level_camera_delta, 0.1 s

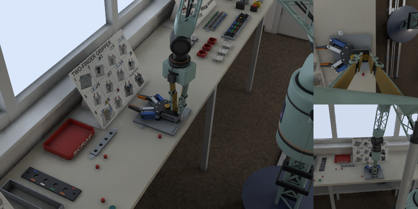R 96 1215 1417, 0 100 0, 79 0 -62, 24. Base. Camera 2105, 0 65 76, 100 0 0

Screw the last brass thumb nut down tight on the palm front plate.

R500500500500540500489 B500500500
